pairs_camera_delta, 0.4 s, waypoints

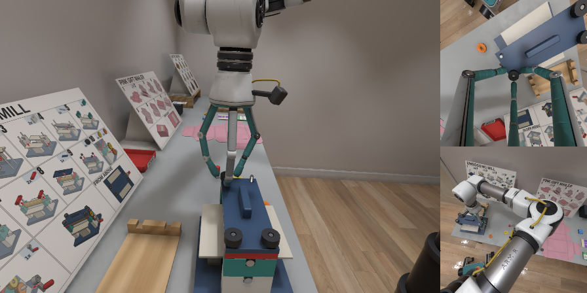R 14 57 459, -5 92 38, -85 16 -50, 35, tips 0 -24 199, 21 12 199, -21 13 200. Base. Camera 364, 5 -92 -38

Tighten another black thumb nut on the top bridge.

position x=+0 y=+0 z=+0 rotation rx=+0.0 ry=-0.9 rz=-0.4 grip=-3 thumb thumb_x=+0 thumb_y=+2 thumb_z=+0 index index_x=-2 index_y=-1 index_z=+0 middle middle_x=+3 middle_y=-2 middle_z=+0 | base forward=+0 left=+0 turn_left=+0.0
